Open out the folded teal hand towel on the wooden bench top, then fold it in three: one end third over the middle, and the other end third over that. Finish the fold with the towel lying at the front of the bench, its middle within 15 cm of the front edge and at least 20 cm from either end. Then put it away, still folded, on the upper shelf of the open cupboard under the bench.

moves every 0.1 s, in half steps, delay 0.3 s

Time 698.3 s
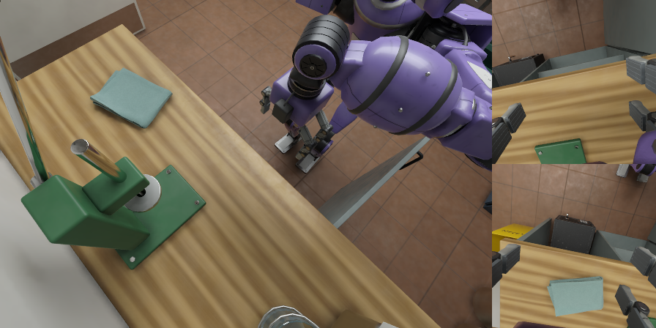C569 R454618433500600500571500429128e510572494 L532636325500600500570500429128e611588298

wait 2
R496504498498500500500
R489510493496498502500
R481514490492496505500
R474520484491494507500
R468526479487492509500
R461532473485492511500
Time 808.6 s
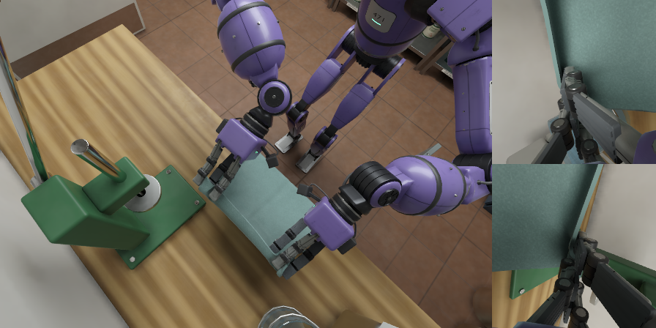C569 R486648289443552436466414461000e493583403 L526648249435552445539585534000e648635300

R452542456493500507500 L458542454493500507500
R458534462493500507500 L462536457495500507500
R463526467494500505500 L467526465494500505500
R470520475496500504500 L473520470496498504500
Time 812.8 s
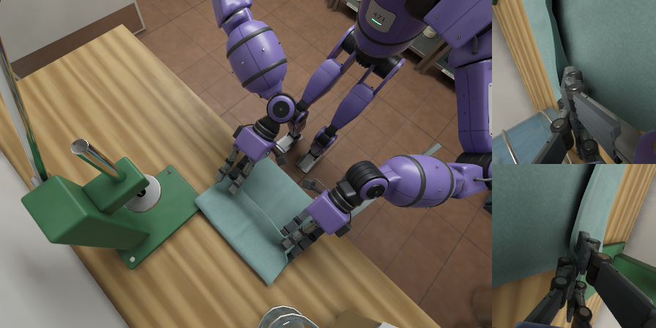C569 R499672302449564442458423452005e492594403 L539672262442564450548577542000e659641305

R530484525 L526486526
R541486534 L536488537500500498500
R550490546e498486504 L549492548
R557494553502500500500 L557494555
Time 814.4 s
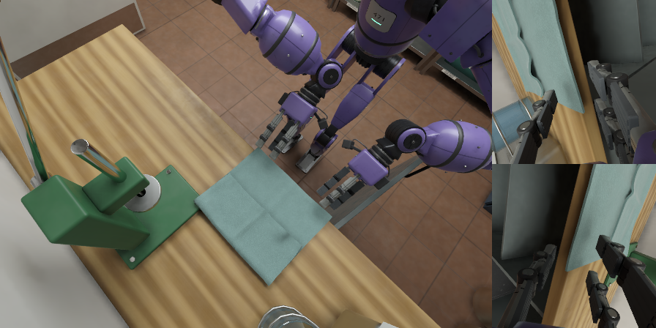C569 R531676332450564442458423451050e494599401 L571675292442564450549576542049e690636316

hold
hold
R489504489 L489502489
R478508480 L478506478
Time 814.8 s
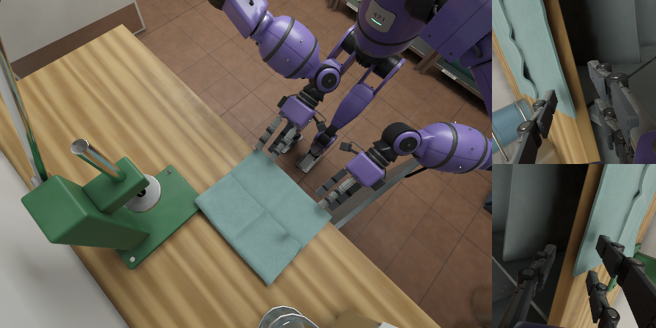C569 R531678332450564442458423451050e494601400 L571678292442565450549576542049e691638317

R474510476 L475510474
R478510480 L480510480
R487512489 L489512489
R496516496 L496516496
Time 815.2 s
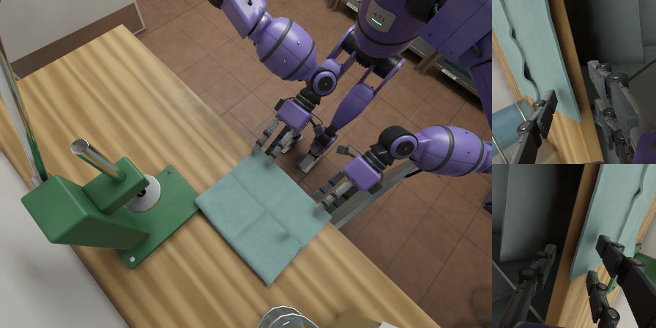C569 R527680328450564443458424451050e494601401 L567680288442565450549576542049e687640316

R500514500 L498512498
L500506498
R504504504500500498500 L502504502
R507504505 L504504504
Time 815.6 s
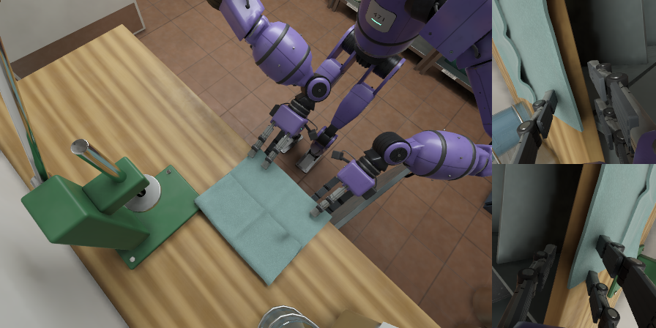C569 R525682327449564443458423451050e494602401 L565682287442565450549576542050e685642316

R509504507 L504502504
R509504509 L504502504
R507498507 L504496504
R502492502e502486496 L502490502
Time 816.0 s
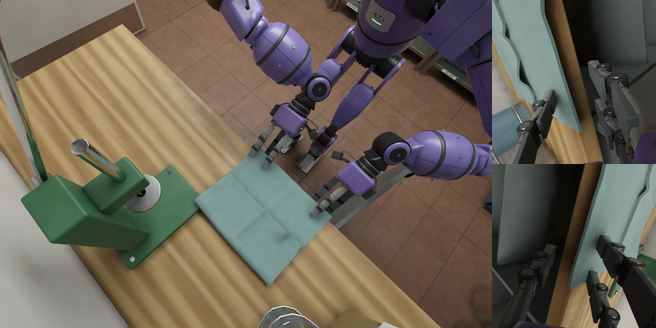C569 R526682327450564442457423452051e493603402 L566682287442564450549577542050e686642316

R493490493 L495490494
R485490485 L489490489
R485490485 L489492491
R489490489 L493490495
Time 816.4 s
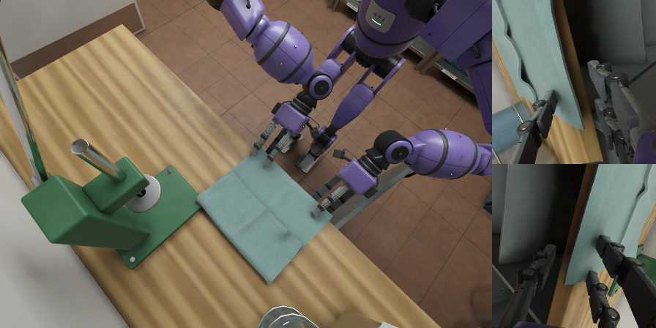C569 R527681328450564442457424452050e494601401 L566681287442565450549576542049e686641316

R495482494 L498482496
R498472498 L500472498
R500466500 L500468500
R500470500 L500470500
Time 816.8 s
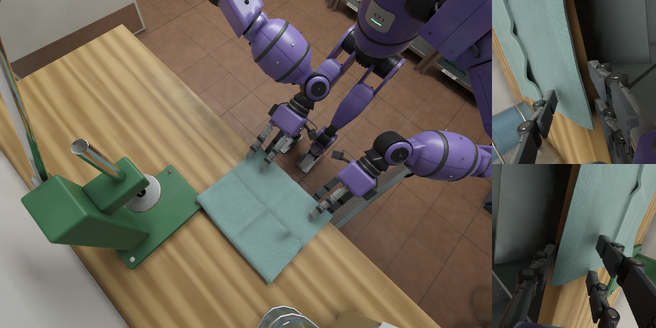C569 R524679325450565442457424452050e493599402 L564678286442565450549576542049e684640314

R500482500 L500480500
hold
hold
hold
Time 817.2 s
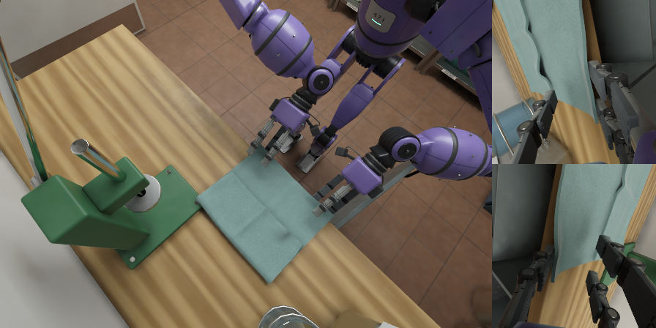C569 R524673325450565442457424452050e492596403 L565673286442565450549576542049e684637313

R500500500500500500460 L500500500500500502460
R500500500500500500460 L500500500500500502460
R500500500500500500460 L500500500500498500460
L500500500500498500460
R500500500500500500460 L500502500500500500466
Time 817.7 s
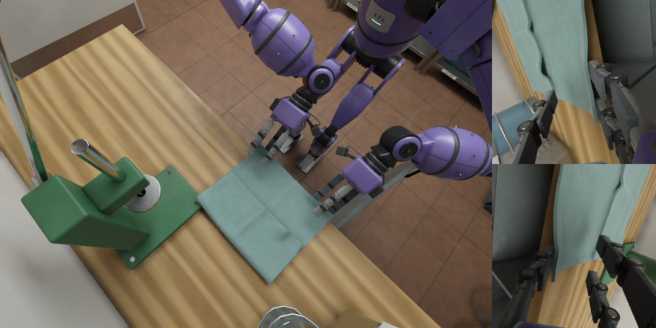C569 R524673325450565442457424452050e492595403 L564672286442564450548577542049e685637313

R500500500500500500474
L500500500
hold
hold
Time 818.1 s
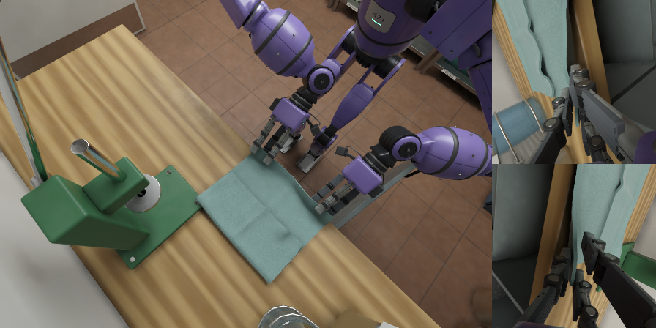C569 R524673325450565442457424452010e492595403 L564672286442564450548577542000e684637313

hold
hold
hold
hold
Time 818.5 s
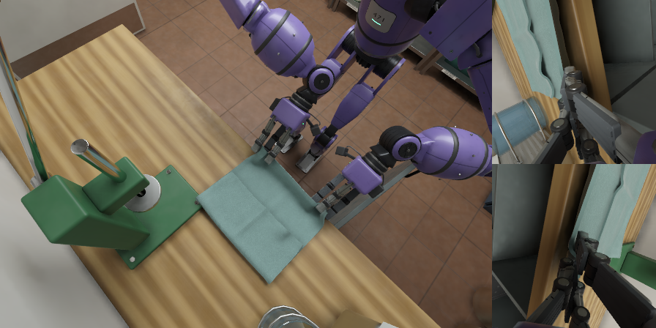C569 R524673325450565442457424452000e492595403 L564672286442564450548577542000e684637313

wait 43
R500500504 L502498500
R503496508 L504496502
R509492513502500500500 L511494507500500498500
R516488519 L517490514502500498500
R522488524502500500500 L524488520
R527490530502500500500e503490494 L528490525
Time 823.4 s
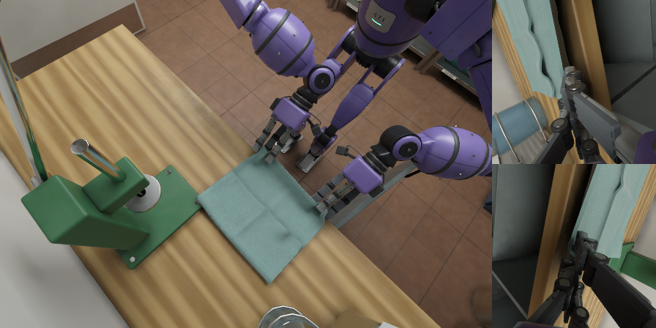C569 R525672326450565442457424452000e492595403 L565672286442564450548577542000e685636313

R529492533504502500500 L533492529502498498500
R531494533 L535494531
R527496528502500500500 L528494525500500498500
R520498520 L520498518500500498500
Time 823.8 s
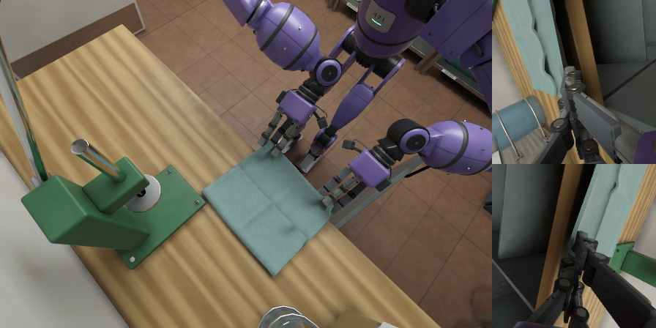C569 R529670331451566443457424451000e493594403 L569670290442565451549576543000e689633314

R511500511 L513498509
hold
R500500502
hold
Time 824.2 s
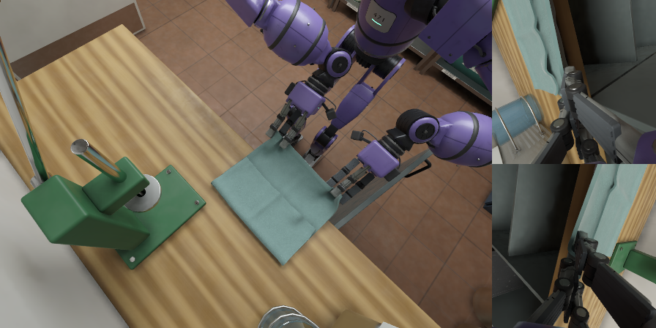C569 R536669337451566444456425450000e494594400 L575669297443566451550575544000e694630316

hold
hold
R494494497502500498500 L497494494502500498500
R487488491504500498500 L491486489
R478478482506500495500 L484474479503498494500
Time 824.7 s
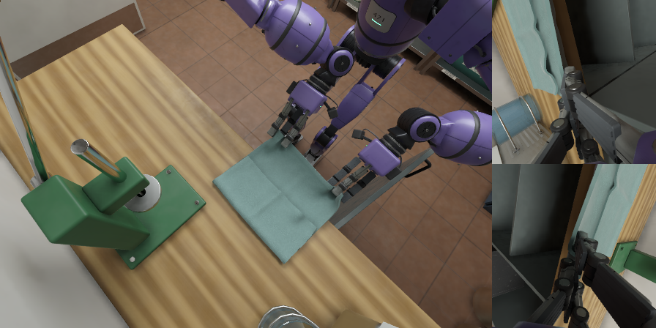C569 R536669337451567444456425450000e494594400 L576669297443567451550575544000e694630316

R472468475507500493500 L477468472507498491500
R463462467511500491500e490452527 L467462465509500489500
R456464460513500489500e489452529 L462464457509500487500
R452468454513500489500e494464523 L457468450509500487500
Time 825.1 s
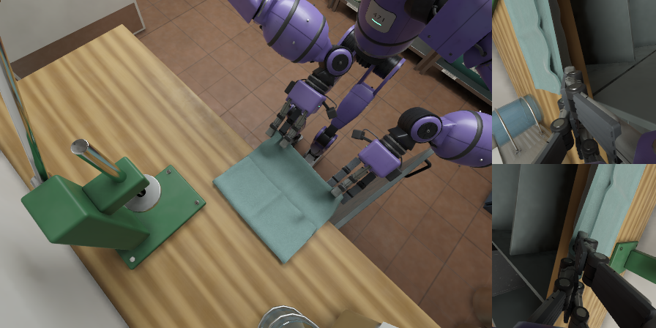C569 R534666335452569445455427448000e493591402 L574666295445569453552573545000e691627313

R449476452513500489500e494476519 L453478448511498487500
R447484451511500489500e497480512 L451484446511498487500
R445498453513500489500 L451496448513500485500
R445504451513500489500 L451502448513500485500
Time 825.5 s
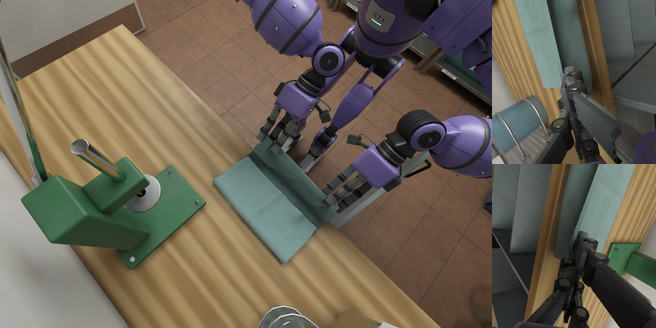C569 R526659327457577452449436442000e491583407 L566659287451576458558565550000e679623305

R447518453515500487500 L453516450513498485500
R452524454515500487500 L456524454511498485500
R456528460515498487500 L460528458511500485500
R463532467513498489500 L469530465511500487500
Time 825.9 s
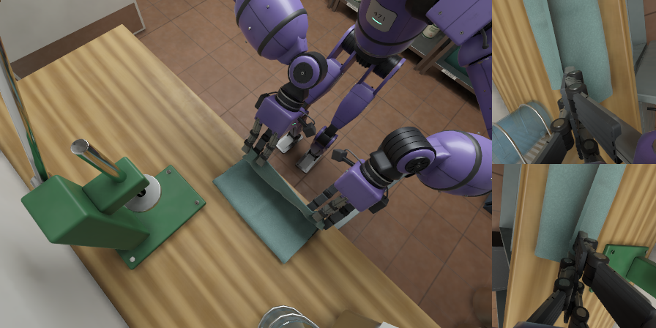C569 R515658316464585460444447437000e491581408 L555657276460585466564553555000e662624299

R469532473511500491500 L475530470509500489500
R476530480509500493500 L480530476507498491500
R481526486505500493500 L486526481505498491500
R487518491504500496500 L491518487
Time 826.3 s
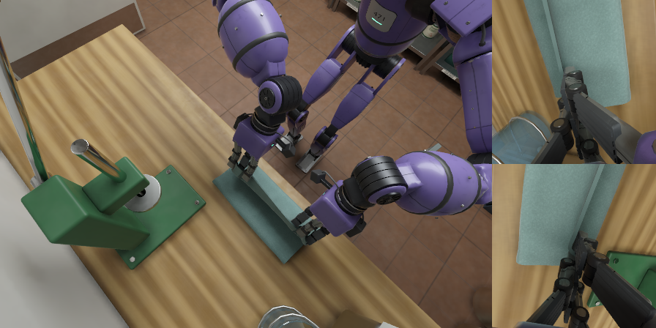C569 R505664307475592471439461430000e494587401 L545664267470592475570539560000e643626297

R489510495 L495510492502500496500
R494506499502500500500 L499504494
hold
hold
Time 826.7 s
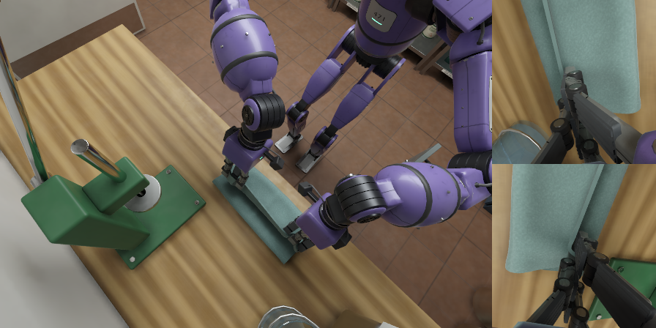C569 R502669304479595475438467429000e496590399 L542669263475594479571533562000e638627297

hold
R500500500500500500500 L500500500500500500500
hold
hold
hold
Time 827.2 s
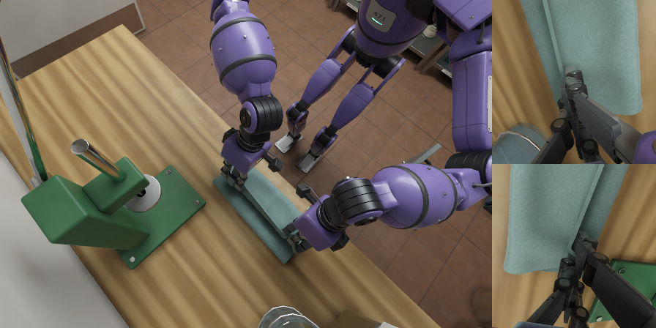C569 R502670303479595476437468429000e496591398 L542669263475595479572532562000e637627297

R500500500 L500500500
hold
hold
hold
hold
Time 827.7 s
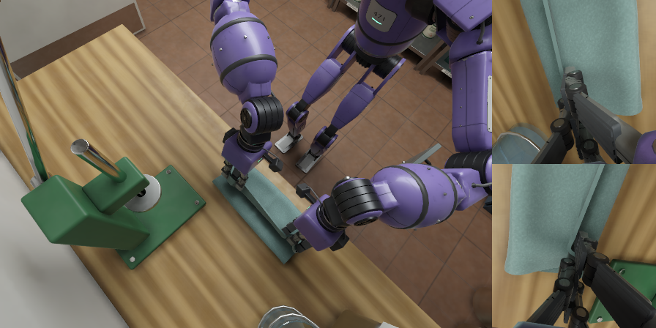C569 R502670303479595476437468429000e496591398 L542669263475595480572532562000e637627297

R496500500500500500536 L502500498500500500536
R494500501 L502500496498498500500
R494500501500500502500 L502500496
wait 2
R498500500
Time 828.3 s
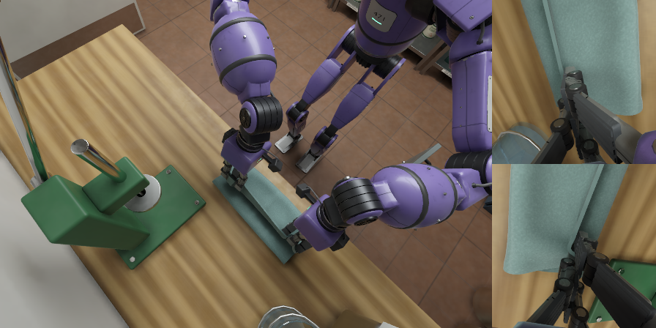C569 R502670303479595476437468429000e496591398 L542669263475595479571533562000e637627297

L500500500
hold
hold
hold
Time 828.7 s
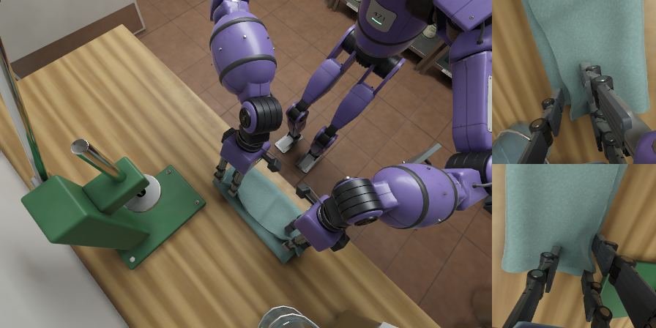C569 R501670303479595476437468429036e496591398 L542669263475595479571533562036e637627297

R500500498
R498500496 L498498496
R493498493 L491498493
R487498487502500498500 L485500487502500498500
R478500480 L480502480502500496500
R474502474504500498500 L475502474502500496500
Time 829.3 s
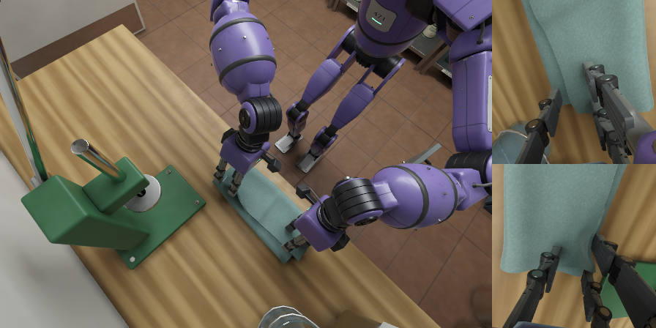C569 R501670303479595476437468429036e496591398 L542669262475595479571533562036e637627297

R473496472504498498500 L473496472502500496500
R475486474504498498500 L475488474504500496500
R482474484504500498500 L482474484
R495462494504500498500 L496462496502500496500
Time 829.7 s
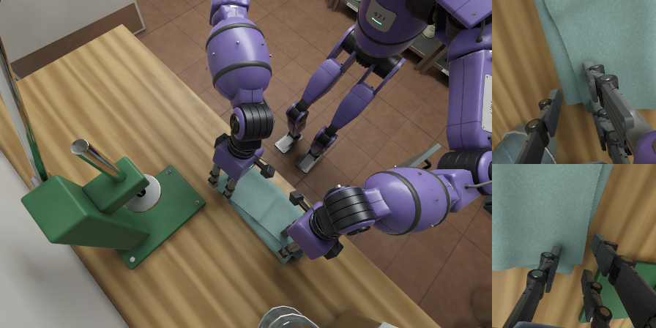C569 R496670298481596478437471428036e500593393 L537669258478596480572529563036e628625297

R509456507504500496500 L509456509504500496500
R518458518504500496500 L518458518506500495500
R520466522506500495500 L520466520504500496500
R516476517 L516476517502500496500
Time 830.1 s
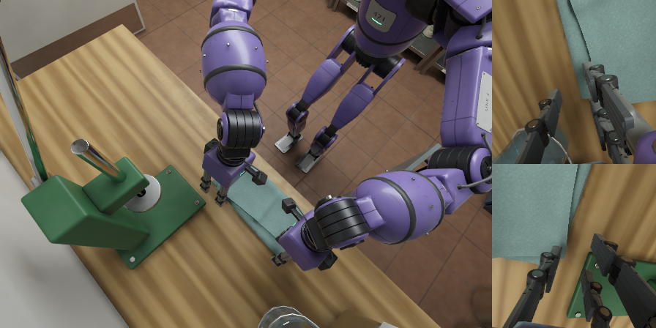C569 R493664295483597481437474427036e502592390 L534664255481597482573526563036e623621296

R509488509 L511488509
hold
hold
L500500500502500500500
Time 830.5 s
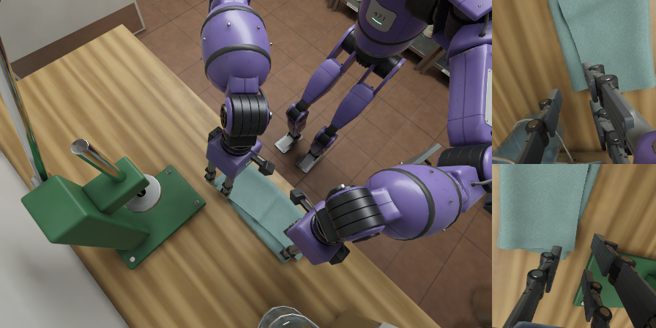C569 R497656299485598484436478426036e500587393 L538657259484597485574522564036e625618295

hold
hold
R497510494502502500540 L498512502
R495522486502502500540 L496524504
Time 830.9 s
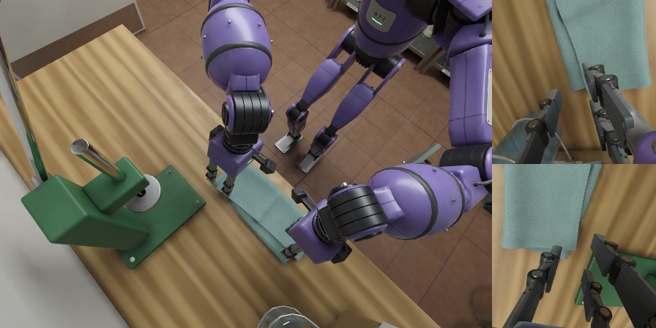C569 R497656299486598484436478426036e500587393 L538656259484598485574522564036e625618295

R492536479500504498540 L495538507502498498500
R487544473500504498540 L493542507
R488546475500504500540 L493544507500498500500
R490540479500504502536 L495542507
